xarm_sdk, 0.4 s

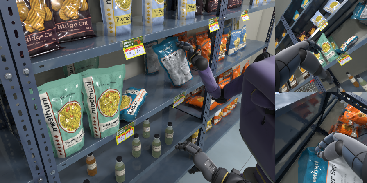R 491 -478 1193, 85 -46 26, -48 -88 0, 0, tips 15 35 106, 26 46 109, 7 46 109. L 565 218 974, 63 -57 -53, -41 34 -85, 83, tips 17 11 104, 26 -92 107, 7 -92 107. Camera 732 795 1547, 0 -89 -46, -100 0 -1
right.set_servo_cartesian([491.1, -477.8, 1192.9, 0.0, -75.1, 151.4])
right.set_gripper_position(0)
right.move_thumb(15.1, 34.6, 105.6)
right.move_index(26.3, 45.8, 108.5)
right.move_middle(7.2, 45.9, 108.5)
left.set_servo_cartesian([565.2, 217.5, 974.1, -122.1, -1.3, -131.1])
left.set_gripper_position(850)
left.move_thumb(16.8, 10.8, 104.2)
left.move_index(26.3, -91.8, 106.6)
left.move_middle(7.2, -91.8, 106.6)

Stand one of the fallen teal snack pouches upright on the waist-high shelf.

right.set_servo_cartesian([506.3, -473.9, 1206.5, -0.6, -74.8, 154.3])
right.move_thumb(20.3, 62.1, 92.1)
right.move_index(26.3, 24.7, 95.4)
right.move_middle(7.2, 31.7, 101.4)
left.set_servo_cartesian([565.2, 217.5, 973.9, -122.1, -1.3, -131.1])
